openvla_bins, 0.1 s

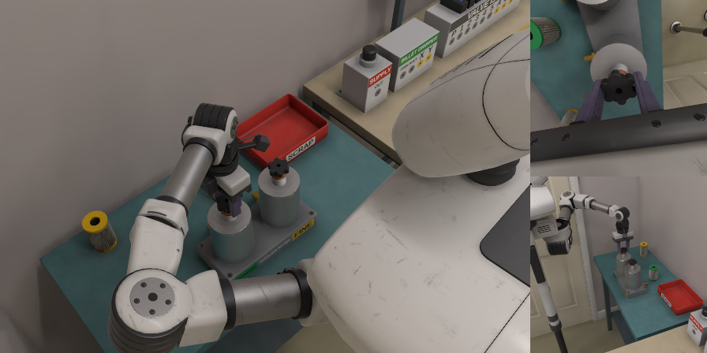R -74 53 1104, 4 63 78, 65 57 -50, 40. Base. Camera 1091, -4 -63 -78

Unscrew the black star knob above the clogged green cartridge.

128 128 128 128 128 128 126 128 128 128
